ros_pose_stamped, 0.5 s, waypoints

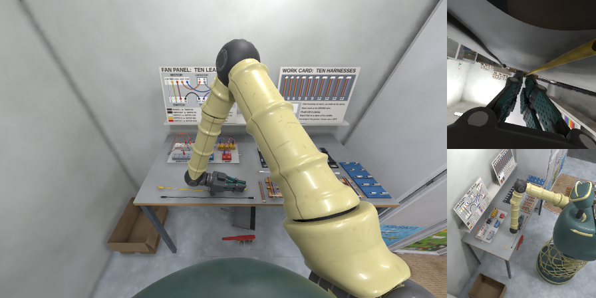R 521 -244 35, -30 -91 -30, 95 -32 0, 8. Base. Head -18 40. Camera 132 -27 639, 73 -24 -64, -31 -95 0
pose: {position: {x: 0.5210, y: -0.2437, z: 0.0346}, orientation: {x: 0.654, y: 0.470, z: -0.480, w: 0.347}}
gripper: {position: 0.0079}
base: {forward: 0.0000, left: 0.0000, turn_left: 0.000}
head: {pan: -0.315, tilt: 0.699}

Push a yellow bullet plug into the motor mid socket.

pose: {position: {x: 0.5610, y: -0.2213, z: 0.1064}, orientation: {x: 0.729, y: 0.421, z: -0.430, w: 0.327}}
gripper: {position: 0.0001}
base: {forward: 0.0000, left: 0.0001, turn_left: 0.000}
